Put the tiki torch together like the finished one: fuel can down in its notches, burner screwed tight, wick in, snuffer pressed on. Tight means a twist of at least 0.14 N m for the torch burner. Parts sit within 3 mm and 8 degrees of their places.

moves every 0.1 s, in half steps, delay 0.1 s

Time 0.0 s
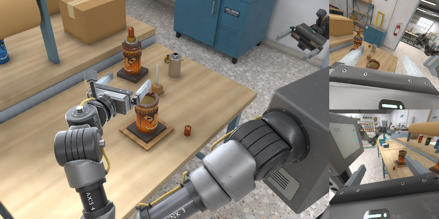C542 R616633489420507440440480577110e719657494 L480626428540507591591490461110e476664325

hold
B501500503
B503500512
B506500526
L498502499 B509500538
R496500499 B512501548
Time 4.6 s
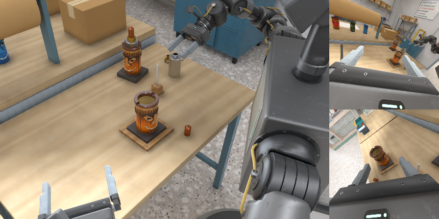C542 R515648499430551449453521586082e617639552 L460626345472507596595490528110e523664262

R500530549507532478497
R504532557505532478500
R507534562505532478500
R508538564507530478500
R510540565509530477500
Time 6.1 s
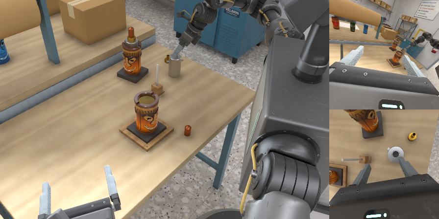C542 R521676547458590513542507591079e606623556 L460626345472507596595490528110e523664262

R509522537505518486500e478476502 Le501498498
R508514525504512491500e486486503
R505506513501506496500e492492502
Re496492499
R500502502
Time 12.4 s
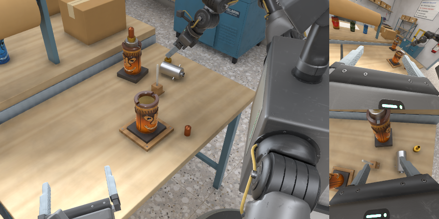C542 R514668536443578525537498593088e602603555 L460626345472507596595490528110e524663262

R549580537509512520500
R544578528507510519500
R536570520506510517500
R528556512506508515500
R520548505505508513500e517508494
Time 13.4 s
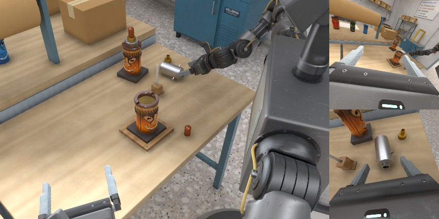C542 R530699547431559543552499585088e625624553 L460626345472507596595490528110e524663262

hold
hold
hold
R494508501500500500495
R489518505500500500492
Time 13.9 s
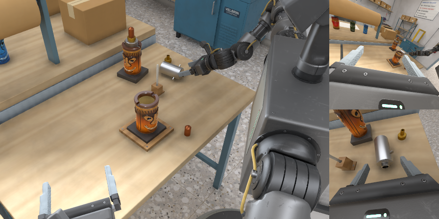C542 R530699547430557543552500585088e624624553 L460626345472507596595490528110e524663262

R482528511
R478534512500498500500e458508506
R482530509e472512503
R487522507
R493510506
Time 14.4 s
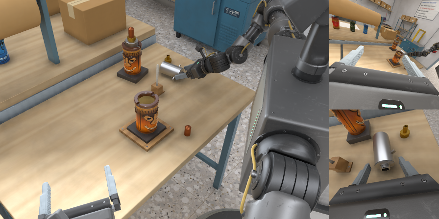C542 R526706549430557542551500586080e615626555 L460626345472507596595490528110e524663262

R497504503
hold
hold
R500500500500500500460
R500500500500500500460
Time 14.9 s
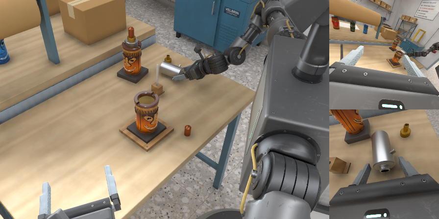C542 R525707550430557542552500586080e614626555 L460626345472507596595490528110e524663262

R500500500500500500460
R500500500500500500460
R500500500500500500460
R500500500500500500490
R500496500500500500490
R500486498498502499490
R500472498495502497500
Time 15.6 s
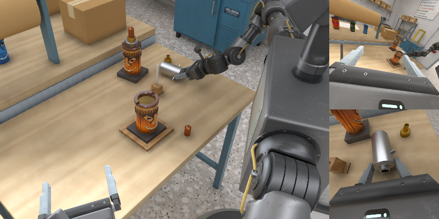C542 R525707550430557542552500586058e614626555 L460626345472507596595490528110e524663262

R499456496490504494500
R500444494485506491500
R500440494485506489500
R500440492485506489500
R498438490484508487500
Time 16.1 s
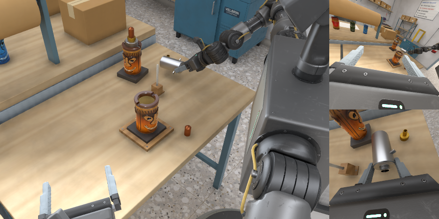C542 R525696548435565539555505584058e622622553 L460626345472507596595490528110e524663262

R498436490484510485500
R497426486480510485500
R492412477475512482500
R489402466472514478500
R484400454472516478500e411414498
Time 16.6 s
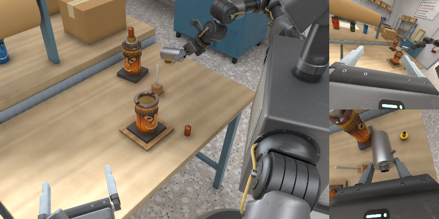C542 R524678545446578531562512578058e613615555 L460626345472507596595490528110e524663262

R480402445471516476500e418390488
R476406436471514476500e426378475
R471414427470514479500e433378463
R467422418470514479500e436376452
R463430410470514479500e434388444
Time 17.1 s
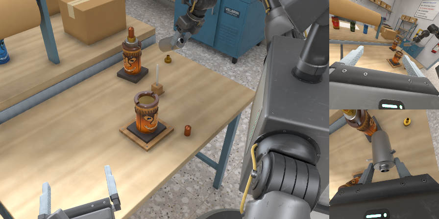C542 R519654530466593515574516565058e594588551 L460626345472507596595490528110e524663262

R459438405470514479500e429414446
R458452399468514479500e428442452
R455460394468512479500
R452472392468512479500
R452480391468512479500
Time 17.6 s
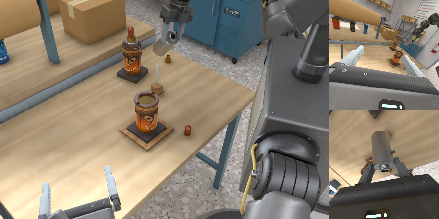C542 R510639506486599493585516550058e576568538 L460626345472507596595490528110e524663262

R451490387468514479500
R450500385468514479500e419510465
R452510391468514481500
R455518396468514481500
R460524407468514481500
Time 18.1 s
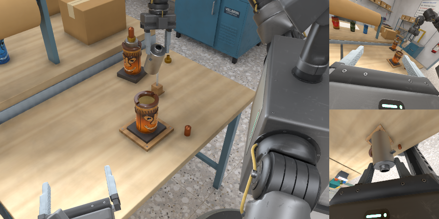C542 R498637478502595468593510535058e555568528 L460626345472507596595490528110e524663262

R468528423468512479500
R478526446473510482500
R485520465480510486500
R493510479486506493500
R498504490
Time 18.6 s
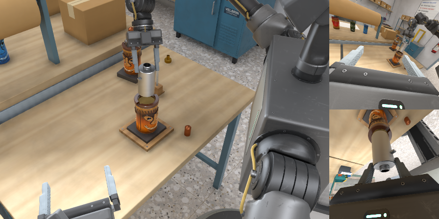C542 R490643461512583446597501523058e542581526 L460626345472507596595490528110e524663262

R499502496496502499500
hold
hold
hold
R502504500502500500500
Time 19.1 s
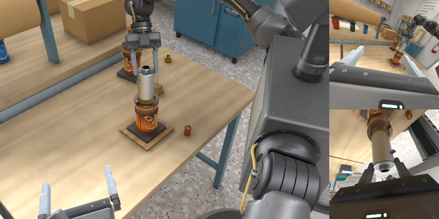C542 R490644459512581443598500521058e542584527 L460626345472507596595490528110e524663262

R502508500
R502516500
R502524501
R502536501
R500546502
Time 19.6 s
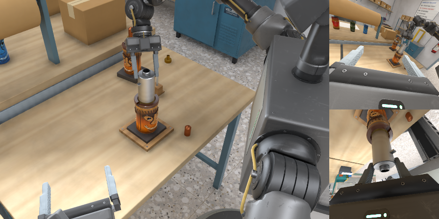C542 R490648459513581443598500521058e541585528 L460626345472507596595490528110e524663262

R500560500
R500568500
R500568500
R500558500
R500540500
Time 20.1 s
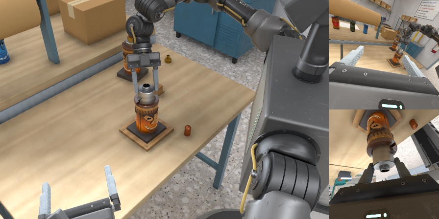C542 R490664459513581443598500521058e539594529 L460626345472507596595490528110e524663262

R502526501
R502512500
R500504500
hold
hold
R500502500500498500518
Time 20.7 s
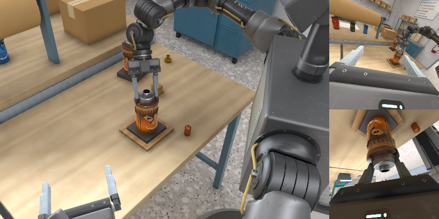C542 R490669459513581443598500521058e538598529 L460626345472507596595490528110e524663262

hold
hold
hold
hold
hold
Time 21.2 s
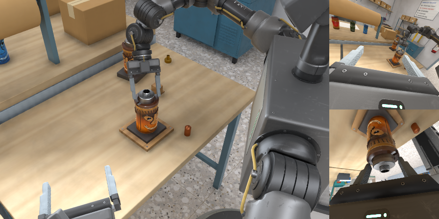C542 R490669459513581443598500522075e537598529 L460626345472507596595490528110e524663262

R499494504
R499484511
R498474525502500500500
R499464546504498501500
R505462569507496502500
R512468590510492506500e533454510
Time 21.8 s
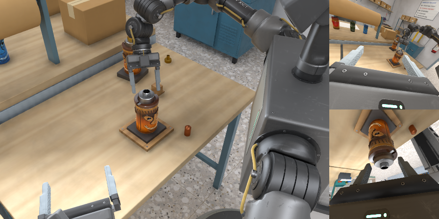C542 R490665464513582444597500522076e539595530 L460626345472507596595490528110e524663262

R518478603512490505495e535454510
R519488609512488505500e533460508
R522498612514488505492e531466507
R523506614514488507500
R523512616514488507497
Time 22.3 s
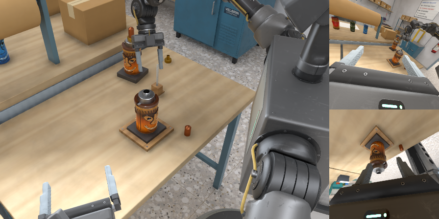C542 R494659490513587453595502531068e548584533 L460626345472507596595490528110e524663262

R525516613514488507500
R525520613516488506500
R524524612516488506500
R522528612516488506495
R524532612516488506500
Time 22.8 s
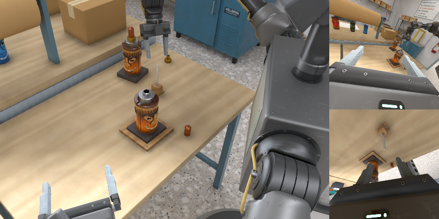C542 R500663519511593465591504541065e554582535 L460626345472507596595490528110e524663262

R524538610514488507497
R524542610514488507500e506530517
R523546608516488506500e503540520
R523548606516488506500e503544520
R522552604516490506500e502546518
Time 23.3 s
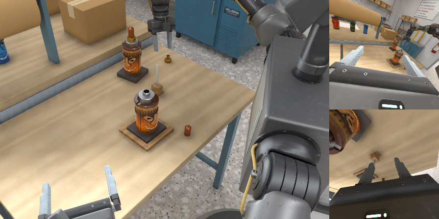C542 R505673547509597478586504550057e556587539 L460626345472507596595490528110e524663262

R521558600516490506500e500550516
R520564596514488507500e498556515
R519568592514488507500e498566515
R517570582516488506500e501568514
R513568569516488506500e505562513
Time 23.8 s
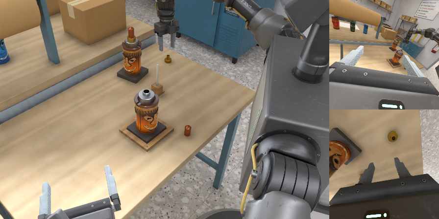C542 R510687573504599490581503559057e555601543 L460626345472507596595490528110e524663262

R509556551514490507500e511548512
R506540532510494506500e513536509
R502526518507496502500
R500512508504498501500
R499506504
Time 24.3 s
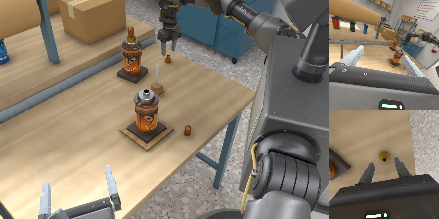C542 R512700584501600499576500565057e557612545 L460626345472507596595490528110e524663262

hold
hold
hold
R500510498
R500524498
R502538500
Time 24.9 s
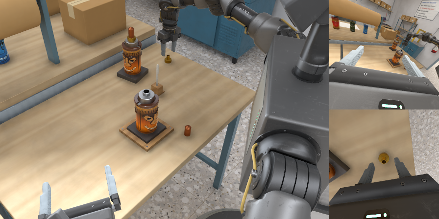C542 R512701585500600500576500565057e557613545 L460626345472507596595490528110e524663262

R500546500
R500540500
R500530500
R500516500500500502500
R500508500
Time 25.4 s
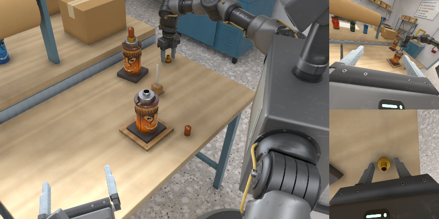C542 R512711585501600500576500565057e555619545 L460626345472507596595490528110e524663262

hold
hold
R500500500500500500460
R500500500500500500460
R500500500500500500460
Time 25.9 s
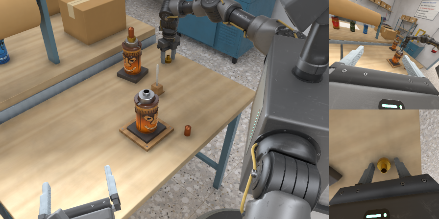C542 R512712585500600500576500565050e556620545 L460626345472507596595490528110e524663262

R500500500500500500460
R502500500500500500490
R502500500500500500490
R500496500500498500490
R499486496500496500500
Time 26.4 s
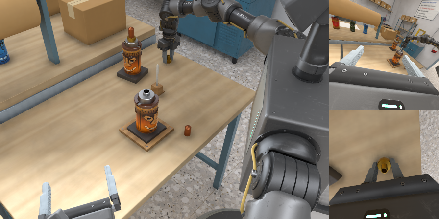C542 R512712585500600500575500566035e556620545 L460626345472507596595490528110e524663262

R498470490500492500500
R497448478500482500500e521464511
R494432467500472500500e528456512
R493424454500466500500e529446509
R490424445498464499500e526448506
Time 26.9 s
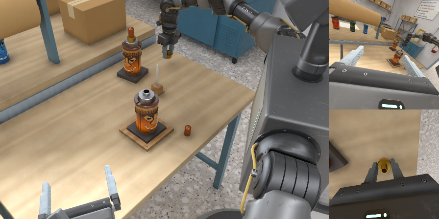C542 R511701580499600501564500577035e560613547 L460626345472507596595490528110e524663262

R489426439498462499500e519448501
R485430434500462498500
R486436429500462500500
R485438425498462500500e509454494
R487444423498462499500e501450487
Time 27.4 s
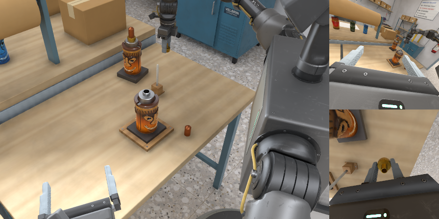C542 R508683563499600501535499594035e566600548 L460626345472507596595490528110e524663262

R486446419500460498500e494452485
R485452415500462500500e492458484
R482454414498462500500e488450478
R484460413498462499500e483454475
R482462414498462499500
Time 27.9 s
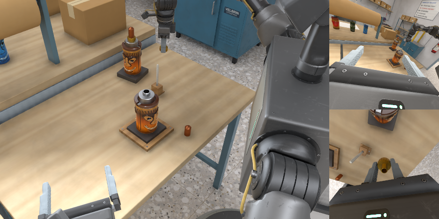C542 R505670542500600500501500600035e565588544 L460626345472507596595490528110e524663262

R482466412500462500500
R481466410500462500500
R483470409498462500500
R483474409498462500500
R483478409500462500500e465462459
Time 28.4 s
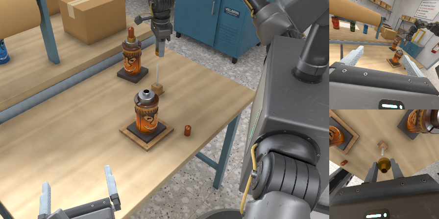C542 R501661519500600500467500594035e559580537 L460626345472507596595490528110e524663262

R483480407500462498500e464450449
R482482405500462498500e463460450
R482484405498462500500e462474454
R483488407498462500500
R483492407498462500500
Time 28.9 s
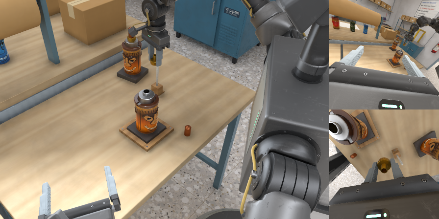C542 R496657494500600500437500578035e549571525 L460626345472507596595490528110e524663262

R482498405500462500500
R482500405500462500500
R482506412500460500500
R484510421498462500500
R488514437498462500500
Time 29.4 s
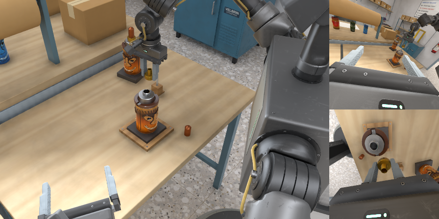C542 R492657471500600500414500551035e538568511 L460626345472507596595490528110e524663262

R492514451498464500500
R494512467500472500500
R497510480500480500500
R499506490500488500500
hold
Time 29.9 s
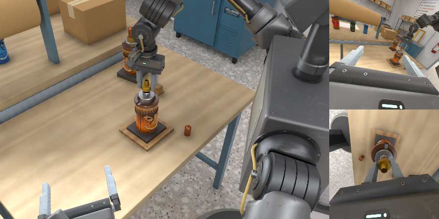C542 R490660461500600500404500528035e531569503 L460626345472507596595490528110e524663262

R500500500500498500500
hold
hold
R500502500
R498508500
R500512500
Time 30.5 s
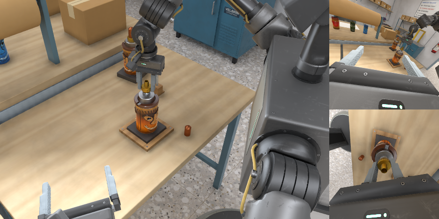C542 R490661460500600500404500526035e531569503 L460626345472507596595490528110e524663262

R500514500
R500512500
R500506500500508500500
R500504500500546500500
R500504500500588500500
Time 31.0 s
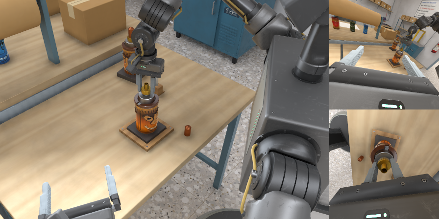C542 R490663460500600500404500528035e530571503 L460626345472507596595490528110e524663262

R500504500500612500500
R500504500500618500500
R500504500500618500500
R498504500500616500500e500502502
R499504502500618500500e503492497
